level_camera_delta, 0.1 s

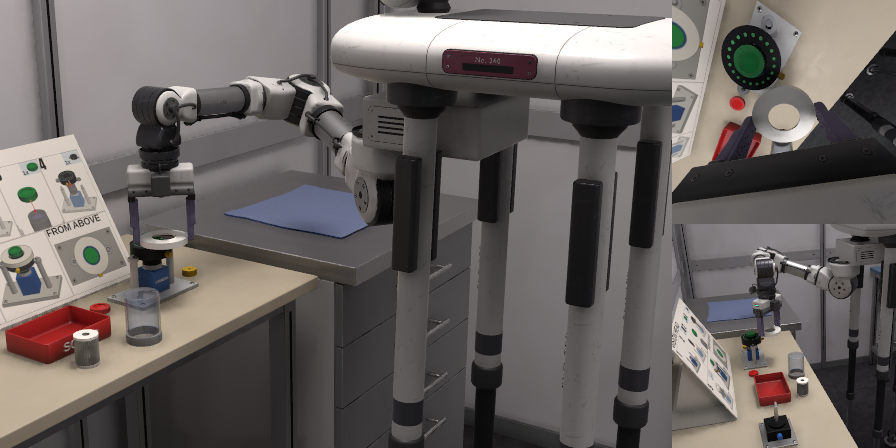R -300 506 1637, 1 100 -1, 99 0 16, 82. Base. Camera 644, 0 29 96, 100 0 0

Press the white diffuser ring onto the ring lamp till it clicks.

R476497548501501500488 B500500500
